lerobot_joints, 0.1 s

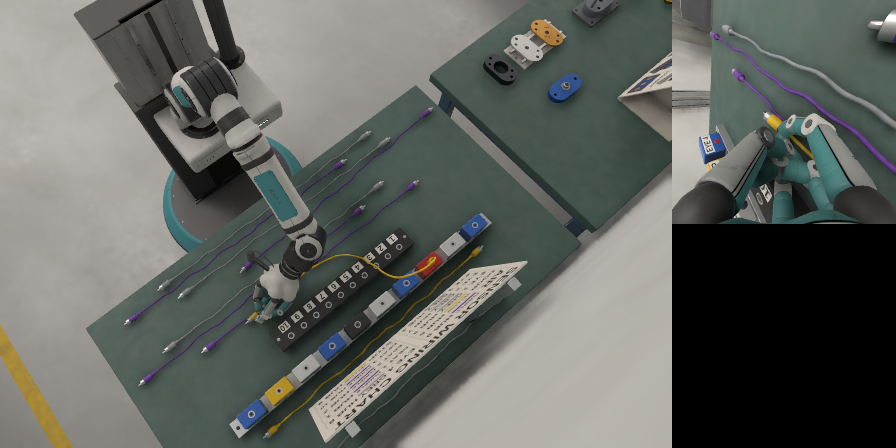R joints 1 31 99 -58 61 -25, 627 -197 13, 6 -74 -67, 54 59 -60, 19, tips 0 21 113, 5 -3 142, -15 -16 87, -7 6 145, -23 -8 146. Torso joints 510. Base. Camera 944 -186 1311, -27 21 -94, 62 78 -1
{"j1.pos": 1.2, "j2.pos": 30.9, "j3.pos": 98.7, "j4.pos": -57.7, "j5.pos": 61.0, "j6.pos": -25.0, "grip.pos": 12, "thumb_x.pos": 0.0, "thumb_y.pos": 20.7, "thumb_z.pos": 113.3, "index_x.pos": 4.7, "index_y.pos": -3.3, "index_z.pos": 141.5, "middle_x.pos": -15.5, "middle_y.pos": -15.7, "middle_z.pos": 87.0, "ring_x.pos": -7.0, "ring_y.pos": 6.3, "ring_z.pos": 145.1, "little_x.pos": -23.1, "little_y.pos": -7.6, "little_z.pos": 146.5, "t1.pos": 510.2, "forward.pos": 0.0, "left.pos": 0.0, "turn_left.pos": 0.0}

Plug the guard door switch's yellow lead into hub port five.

{"j1.pos": 1.2, "j2.pos": 30.9, "j3.pos": 98.7, "j4.pos": -57.7, "j5.pos": 61.0, "j6.pos": -25.1, "grip.pos": 11, "thumb_x.pos": 0.0, "thumb_y.pos": 28.4, "thumb_z.pos": 100.2, "index_x.pos": -6.1, "index_y.pos": 3.7, "index_z.pos": 131.7, "middle_x.pos": -12.6, "middle_y.pos": -16.8, "middle_z.pos": 93.9, "ring_x.pos": 1.8, "ring_y.pos": -1.1, "ring_z.pos": 138.7, "little_x.pos": -22.8, "little_y.pos": -7.5, "little_z.pos": 146.3, "t1.pos": 510.2, "forward.pos": 0.0, "left.pos": 0.0, "turn_left.pos": 0.0}
